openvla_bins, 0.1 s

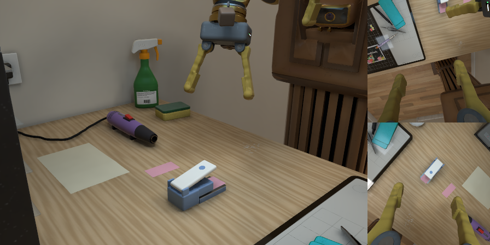R 65 -61 623, -13 99 5, -92 -14 38, 100. L 263 -170 556, 1 93 36, -64 -27 72, 100. Camera 351, -1 -93 -36

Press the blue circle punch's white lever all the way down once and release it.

128 128 128 128 128 128 255 128 128 128 128 128 128 255
